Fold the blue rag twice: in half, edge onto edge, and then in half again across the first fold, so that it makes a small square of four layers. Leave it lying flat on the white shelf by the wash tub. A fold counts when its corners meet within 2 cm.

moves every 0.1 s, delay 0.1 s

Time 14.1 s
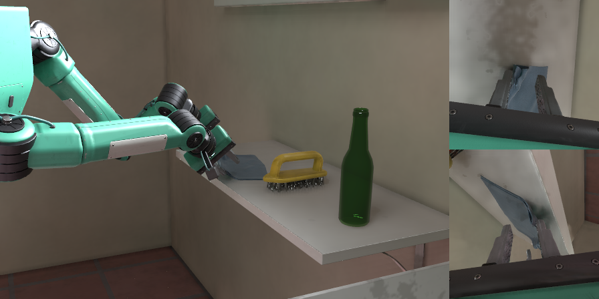C515 R507596561546557568425566496034e406560469 L502598612561570538574433503034e420602658

R478472499488492494503 L486470494503515508504e521477516
R483476503484489492500 L496473492504519511500e528468521
R489490507482487491505 L508486491504522512500e523473514
R493499509481486490500 L516494490503523513500e518481505
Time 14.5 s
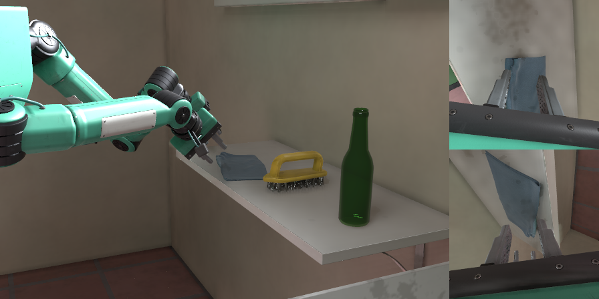C515 R498587561544563563432570478037e406551463 L496588609560574529579441487038e426595664

R494501508480486490500 L518495489503523513504
R494500507480487490500 L517494489504523513500
R493499508480487490505 L516494489504524513500
R494500508481487490500 L515494490503524513500e518481498
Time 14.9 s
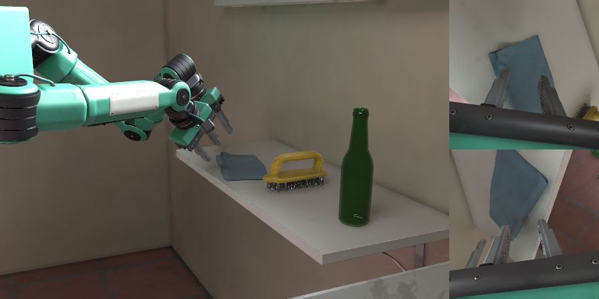C515 R496588565542574552450567445039e411542467 L503587605552584514580458456042e433587665

R494500508481487490500 L515494490503524512504e521473503
R494499508481487490500 L515495490503523512500e523466505
R495499509480487490500 L515495490504523513500e523466501
R495499512480486490500 L514495487504523513500e522469494
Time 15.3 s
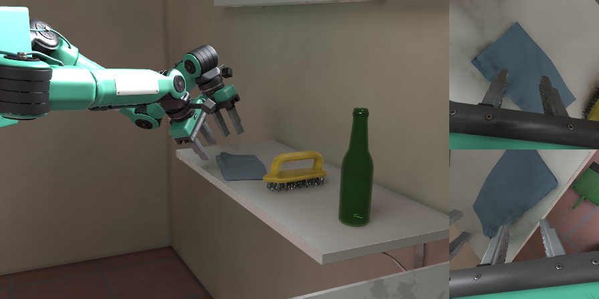C515 R494588568545580540469556423044e414534473 L510585601540592504568473432046e442577666

R495499515480487490505 L512497484503523512500e521474488
R494499517481487490500 L511497481503523512500e521475484
R494498519481487490497 L510497481503523513500e522471482
R495498518482487490500 L509497482503522512500e521470481
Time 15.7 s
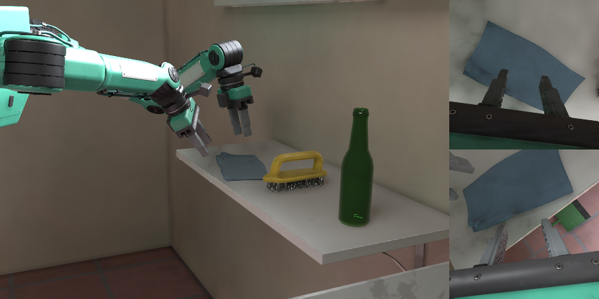C515 R492588575551583523496529404049e418525483 L517584595519598498540490409046e451564662

R496498517483489491500 L508497485503520510500e518475479
R496498513487492493500 L506497488503515508500e513481481
R497498509492494496500 L504498492502510505500e509486486
R498499503496497498500 L501498496501505502500e505492493
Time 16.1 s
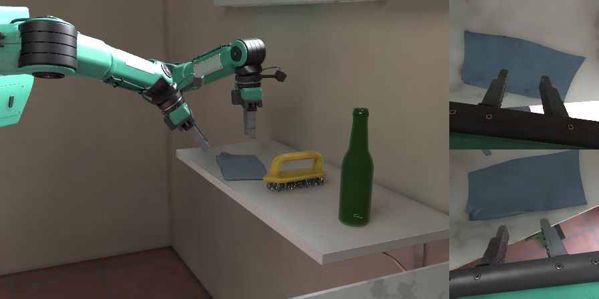C515 R491588582558580512515504401046e420519495 L521583588502600499513499401046e458553654

hold
R498498500
hold
hold
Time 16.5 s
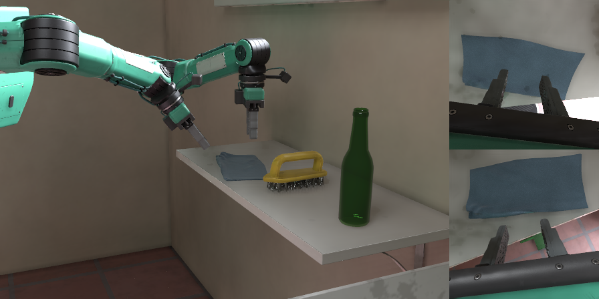C515 R491588583559580511517500402046e420518497 L521583587500600500509500400046e460551653

hold
R501502500 L499502499
R508508501 L500512500
R516515502500501501500 L501523501500499500500
R521520503499502502500 L501531502
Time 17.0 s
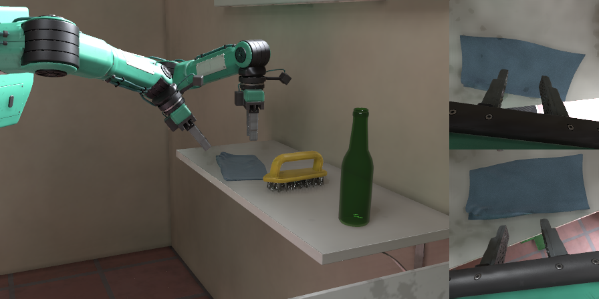C515 R493589584559580511517501402046e421519498 L522585587501600500509500400046e459552653

R523520503499502502500 L501533502500499501500
R520518503 L501530502500498500500
R516515502500501500500 L501524501
R510510501500501500500 L499516500
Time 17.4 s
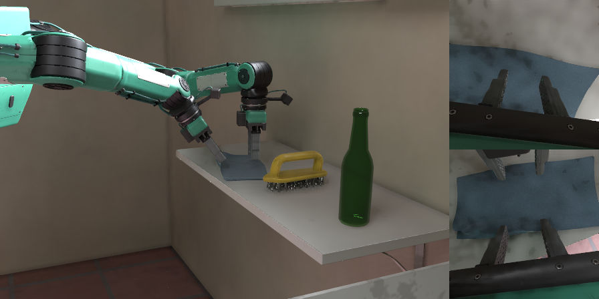C515 R503598585557582509515500401046e421527506 L523599588500600500511500401046e457558653

R506506500 L499510500500500500500
R503503500 L499506500
R501501500 L499504500
R501501500
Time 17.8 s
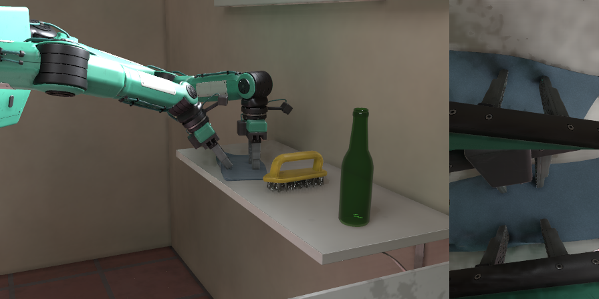C515 R506602585557582508514500401046e421530510 L523604588500600500512500401046e457560653

R501501499
R500501499
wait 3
L499503500
R500502499500500500490 L499503500500500501490
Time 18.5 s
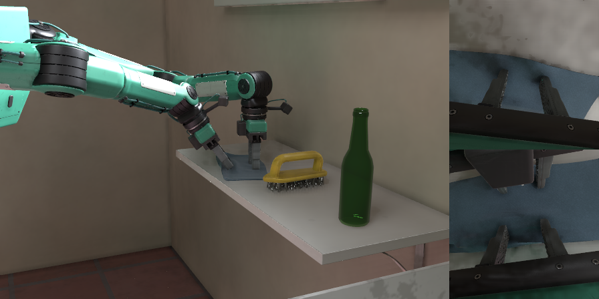C515 R507602586557582508514500401046e421531511 L523604588500600500512500401046e457560653

R499502499500500500490 L499502500
R498502499500500499490 L499502500499500501490
R498502499500500499490 L499502500499500502500
R498503499501501499490
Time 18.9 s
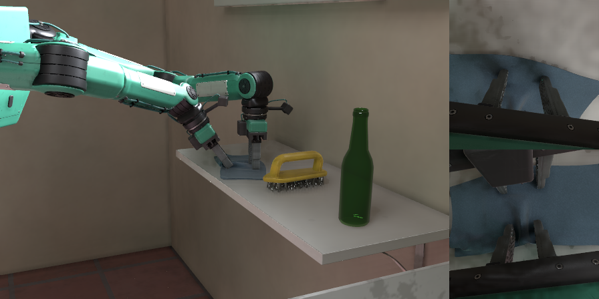C515 R507602586558581508514500401026e421531510 L523604588499600500512500401046e457560653

R498503499501500499490 L499503500500500502500
R497503499500500499490 L499503500500500502490
R497503500500500499492 L499502500499500502490
R497503500500500499494 L498502500499500502490
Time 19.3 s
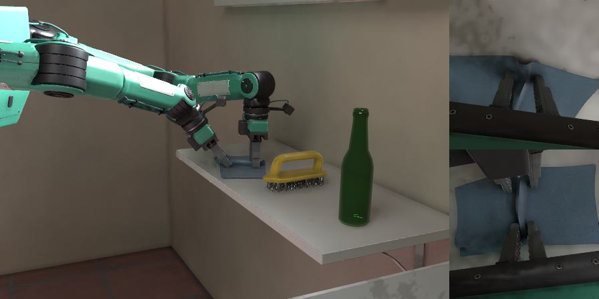C515 R506602585560580509514500401011e421531509 L523604589497600500512500401028e457559652

L498502500500500501490
L499503499500500500491
L499503499500500500492
hold
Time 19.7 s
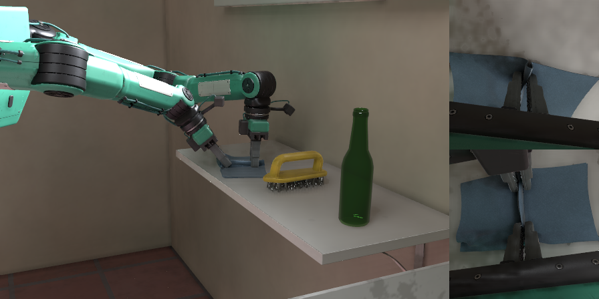C515 R506602585561578509514500401004e421530509 L523604589496600499512500401009e457559651

L499502499500500501495
hold
hold
hold
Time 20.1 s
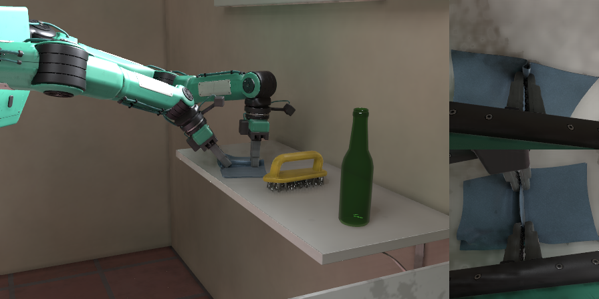C515 R506602585561578509514500401004e421530509 L523604588495600499512500401004e457559651

L498503500
hold
R498502500 L499501500
R498496500 L499494500
R498486500 L498485500
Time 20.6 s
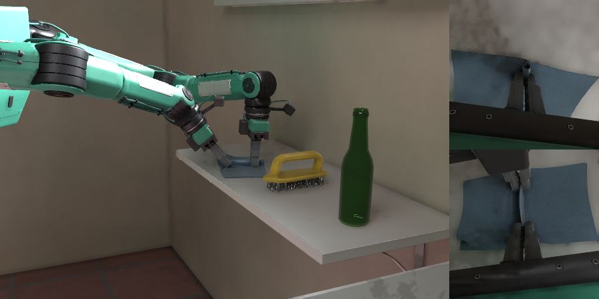C515 R506602585561579509514500401004e421530509 L523604588495600499512500401004e457559651

R498470500 L498470501
R497459501501500500500 L497459503501499500500
R495456506504499501500 L496455507504499500500e507476501
R494459513506498501500 L494458513507498501500e507468506
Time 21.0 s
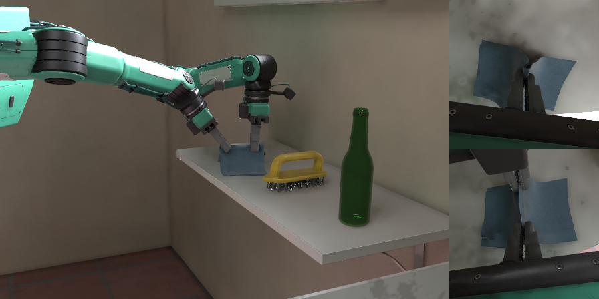C515 R506589586561579510514501401004e421524507 L523591590495600500512501401004e458556652

R493464521509497501500 L492463523510497501500e507463510
R491471527513496502500 L490471530512496502500e503464514
R489482531515495503500 L488483534514495503500e501470513
R488492532515495503500 L488492536515495503500e499474513
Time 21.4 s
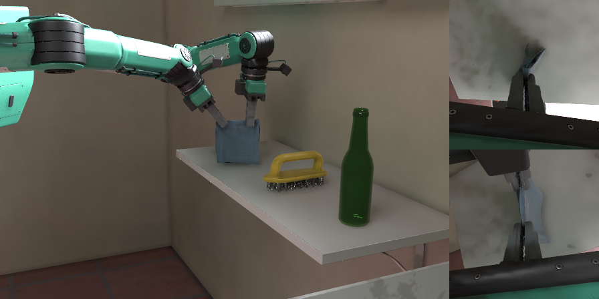C515 R503575596558578525519517403004e421519506 L520577600493599515517516403004e460541657

R488498533515495503500 L488497537516495504500e497476513
R488498533515495503500 L487498536515494504500e497479511
R488499531515495503500 L488499534514495504500e497481509
R490499527513496503500 L489499530513496503500e499480505
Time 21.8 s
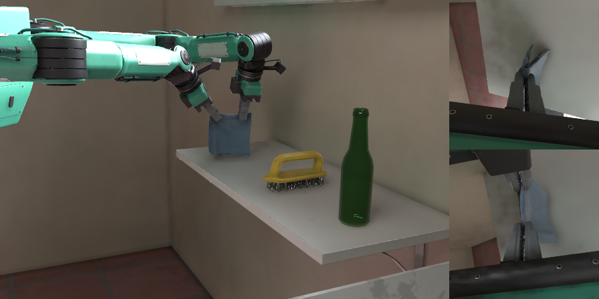C515 R499574611551573546524539411004e421525507 L515576616485592536523538410004e459530664

R492499520510497502500 L492498521510497502500e500484502
R495498511506498501500 L494498512506498502500e501490500
R497499504 L497499506e500497498
Le501499497
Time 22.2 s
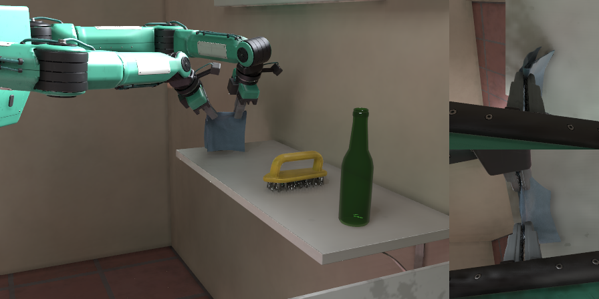C515 R497574618547568556526550417004e421531509 L512576624481587546525550417004e458523666

hold
hold
hold
hold
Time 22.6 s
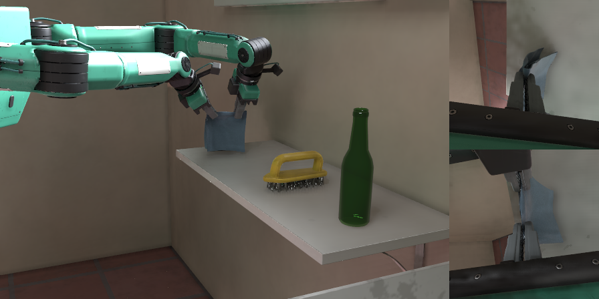C515 R497574619547568556526550418004e421531509 L512576625480587546525550417004e458523666

L498499498
hold
hold
hold
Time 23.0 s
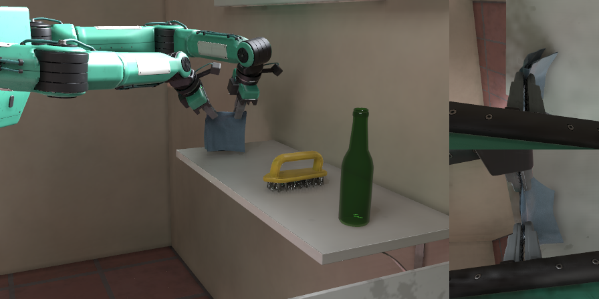C515 R497574618547568556526550418004e421531509 L512576624481587546525550417004e458523666

hold
hold
hold
hold
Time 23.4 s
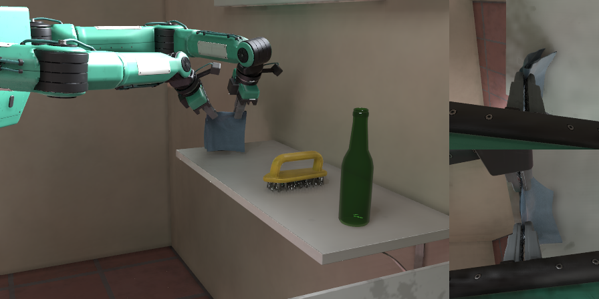C515 R497574618547568556526550418004e421531509 L512576624481587546524550417004e458523666

hold
hold
hold
hold
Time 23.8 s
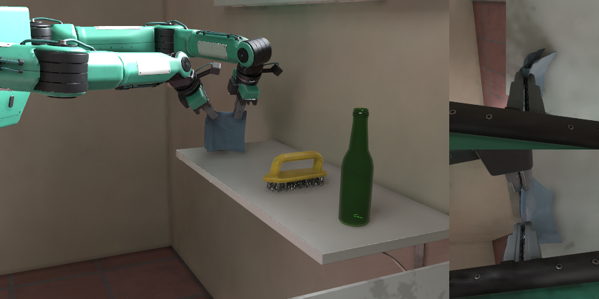C515 R497574618547568556526550418004e421531509 L512576624481587546525550417004e458523666

hold
R500501493501500500500 L500501493501500500500e505496489
R502505486502500501500 L503504485502500500500e508493481
R506510476504500501500 L506509476503500501500e512489469
R507514470505500501500 L507515470504500501500e514490460
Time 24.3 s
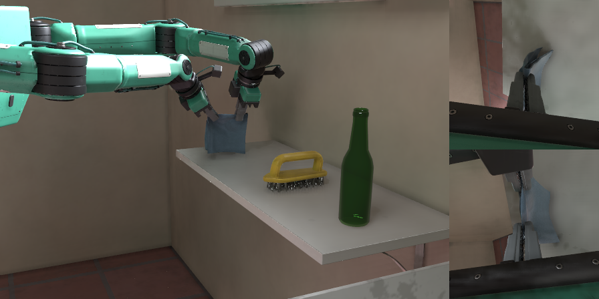C515 R498576615547567558526552419004e421532506 L513578620480586548524551418004e460521663

R508519468505500501500 L508518468505500501500e514494454
R508521470504500501500 L508520469505500501500e511497453
R508523471504500501500 L508523472504500501500e509506454
R507524472504500501500 L507524472504500500500e508516454
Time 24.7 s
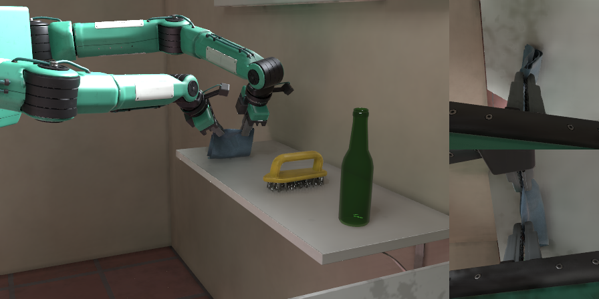C515 R502585601546564562525558422004e419540496 L518587607478582554523558422004e465518645

R507525472504500501500 L507525472504500500500e506521454
R507523472504500501500 L507524471504500501500
R507519472504500501500 L507519472503501501500
R507514473503500501500 L506513474503501500500
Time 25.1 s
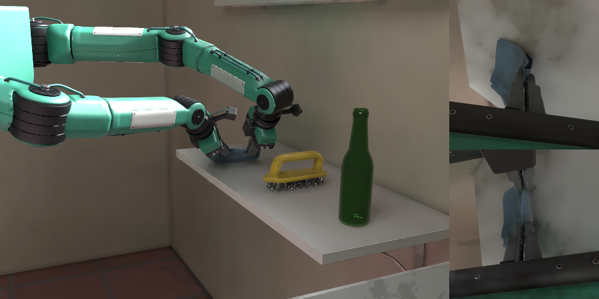C515 R505594591545561565524562426004e416550489 L521597597476578557523562425004e468525626

R504507479 L504507480
R502501488500500500512 L501502487501500500515
R499497497500500500500 L499497497500500500512
R497494503500500500526 L497494504500500500521
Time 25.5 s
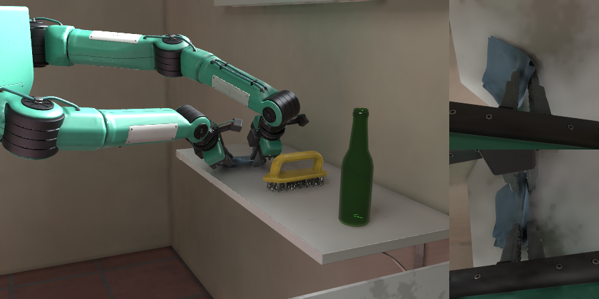C515 R508599582544560567524564427016e413555485 L523601587476577560522564427018e467531612

R497492505 L497492506
R498491503 L498491503
R500492493 L500491493
R503490483499500500504 L502490485499500499505
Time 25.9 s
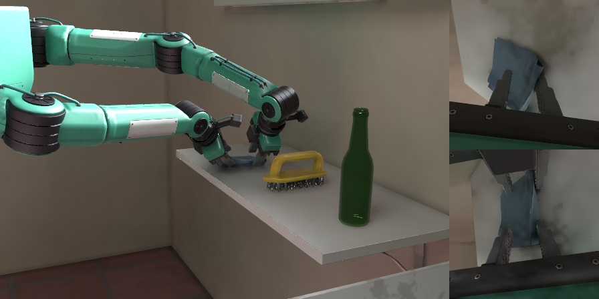C515 R507596583544560567524564427035e414553485 L523598589476577560522564426035e467529614

R503479478493500498500 L501479482493500497500
R500468480486499496517e504483495 L499466488486500494517e503473524
R496470482482499495500e506459491 L493466500483501493500
R493481480482500496517e506453490 L487474509483501493517
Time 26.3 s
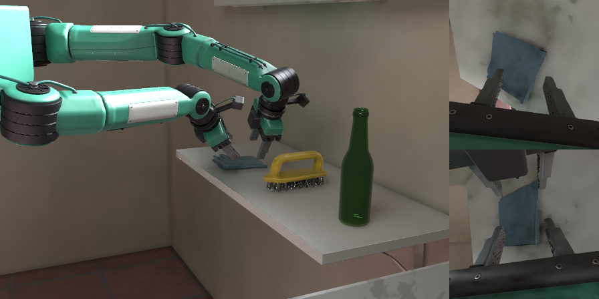C515 R508587575546567559526553420056e414547481 L524588583481585549525553419057e467523617

R494485477482500496500 L484480512482500494500
R493488478482499497517 L484480510482500494517
R493487477482499496500 L484480510483500494500
R492486478482500496514 L483479511483500494514
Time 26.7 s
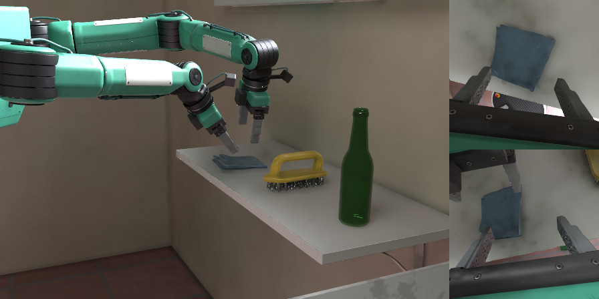C515 R506581566550577539529528409091e416529476 L518580588491596526528528408091e466515643

R492487480483500496500 L484481511484500494500
R493489483485499497505 L487483509486500495504e485497538
R495492487489500498500 L490488506490500497500
R497495490494500499500 L493492503494500498500
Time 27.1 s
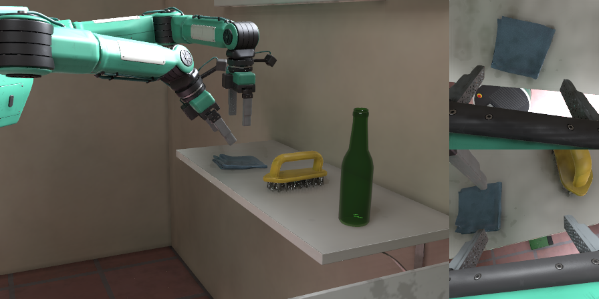C515 R504576559554581523531506405110e415518475 L513573592498600506529506405110e459513664

R498497495497500499500 L496496501497500499500
hold
hold
hold
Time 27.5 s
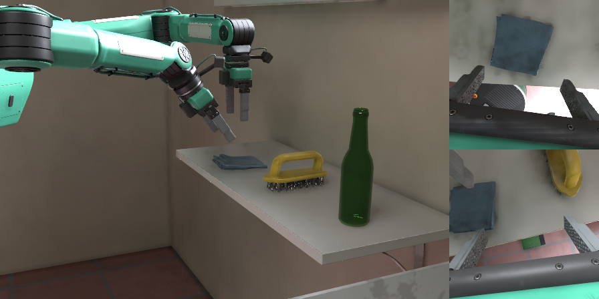C515 R503575556555582517530500405110e415515475 L512571593500600500529500404110e457513668

hold
hold
L499499500
hold
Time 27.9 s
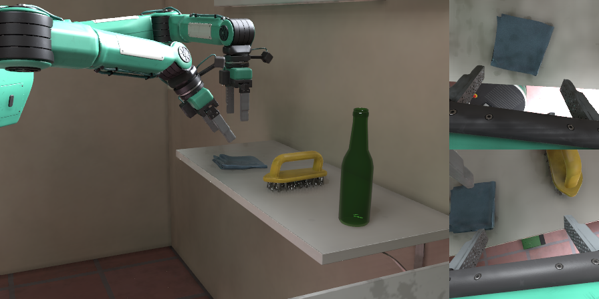C515 R503575556555582517530500405110e415515475 L512571593500600500529500404110e457513668

hold
hold
hold
hold
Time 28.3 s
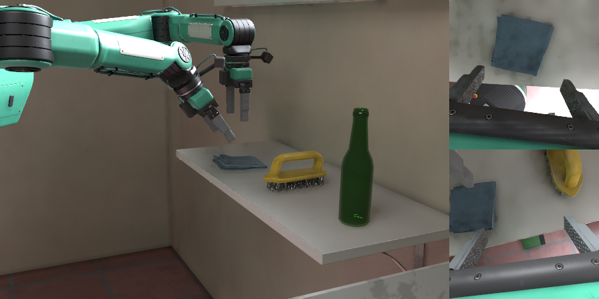C515 R503575556555582517530500405110e415515475 L512571593500600500529500404110e457513668

done
